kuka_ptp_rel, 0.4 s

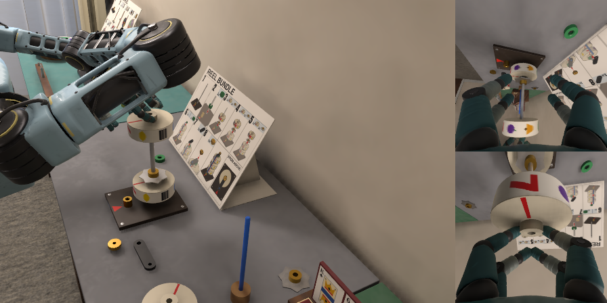R joints 116 16 -102 120 74 -98 35, 440 -44 295, 63 -26 -73, 39 92 1, 29, tips 18 -22 130, 19 23 130, -19 6 125, -19 -6 125. L joints 79 66 -91 107 120 -54 -151, 456 149 176, 3 -68 -73, 100 4 0, 58, tips 18 37 131, 19 -37 131, -19 -37 131, -19 37 131. Torso joints 780. Base. Camera -70 -842 768, 59 61 -53, 74 -67 5

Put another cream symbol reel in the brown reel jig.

R: PTP_REL {A1 -0.44, A2 0.05, A3 -0.57, A4 0.20, A5 -0.68, A6 0.30, A7 0.35}
R: GRIP(14.4)
L: GRIP(58.3)
